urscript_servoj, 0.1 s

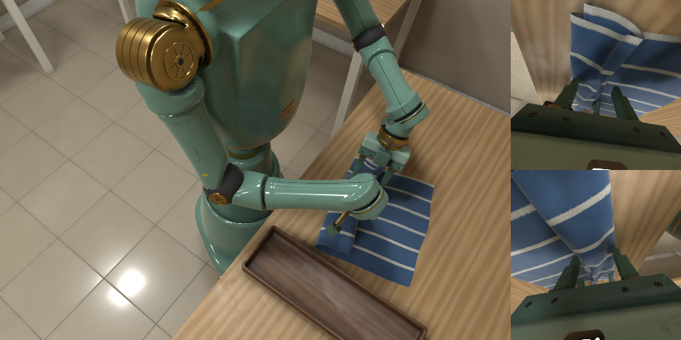R joints 18 2 -25 93 79 -128 -21, 373 -36 36, -15 40 -90, -98 -17 9, 60. L joints 27 22 -48 100 79 -97 0, 377 42 43, -1 -43 -90, 98 17 -9, 60. Torso joints 448. Base. Camera 452 -533 878, -33 43 -84, 80 60 0
servoj([0.3133, 0.0315, -0.4306, 1.6219, 1.3855, -2.2265, -0.3697]) # right
rq_move(117) # right
servoj([0.4752, 0.3871, -0.8431, 1.7536, 1.3787, -1.6853, -0.0077]) # left
rq_move(115) # left
set_torso([0.448])
set_base([0.000, 0.000, 0.0000])

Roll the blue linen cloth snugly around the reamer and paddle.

servoj([0.3216, 0.0432, -0.4386, 1.6599, 1.4188, -2.2738, -0.3146]) # right
rq_move(107) # right
servoj([0.4988, 0.3938, -0.8578, 1.7865, 1.3964, -1.7351, 0.0545]) # left
rq_move(106) # left
